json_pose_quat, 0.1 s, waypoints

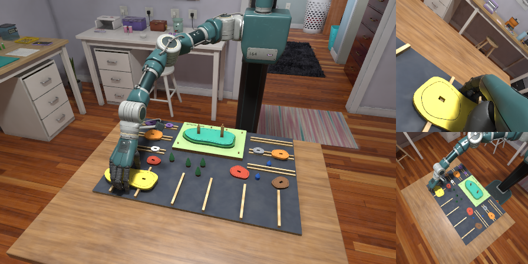R 752 -377 31, 0 0 -100, 100 -3 0, 84, tips 15 -3 124, 21 96 125, 4 96 125, -12 97 121, -27 96 107. Camera 1282 -30 667, -78 -17 -60, -21 98 0
{"arm": {"position": [0.752, -0.377, 0.031], "rotation": [0.001, 0.717, 0.697, 0.000], "gripper": 0.084, "thumb": [0.015, -0.003, 0.124], "index": [0.021, 0.096, 0.125], "middle": [0.004, 0.096, 0.125], "ring": [-0.012, 0.097, 0.121], "little": [-0.027, 0.096, 0.107]}}

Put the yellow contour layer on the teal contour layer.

{"arm": {"position": [0.751, -0.377, 0.031], "gripper": 0.083, "thumb": [0.015, -0.002, 0.125], "index": [0.021, 0.096, 0.126], "little": [-0.027, 0.098, 0.106]}}
